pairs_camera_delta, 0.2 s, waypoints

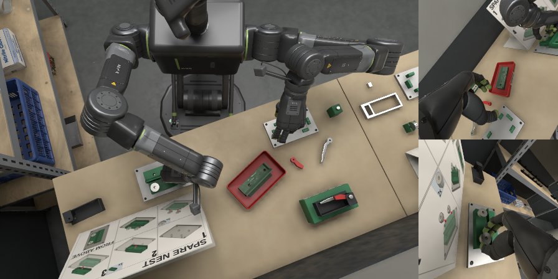R -110 132 949, 0 23 97, -99 -15 3, 21, tips 16 28 124, 24 65 125, 6 63 125, -10 42 56, -22 42 51. L 205 -43 851, 0 23 97, 9 -97 23, 52, tips 15 -13 124, 23 -80 125, 6 -81 125, -10 -41 66, -21 -39 59. Base. Camera 1009, 0 -23 -97

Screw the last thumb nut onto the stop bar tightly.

R: position x=-1 y=+0 z=+1 rotation rx=+0.1 ry=+0.0 rz=-0.2 grip=-15 thumb thumb_x=+1 thumb_y=+7 thumb_z=-2 index index_x=-1 index_y=-4 index_z=-2 middle middle_x=+0 middle_y=-4 middle_z=-2 ring ring_x=+0 ring_y=+0 ring_z=+0 little little_x=+1 little_y=-1 little_z=+0 | L: position x=+0 y=+0 z=+0 rotation rx=+0.0 ry=+0.0 rz=+0.0 grip=-1 thumb thumb_x=+0 thumb_y=+1 thumb_z=+0 index index_x=+0 index_y=+0 index_z=+0 middle middle_x=+0 middle_y=+0 middle_z=+0 ring ring_x=+0 ring_y=+0 ring_z=+0 little little_x=+0 little_y=+0 little_z=+0 | base forward=+0 left=+0 turn_left=+0.0
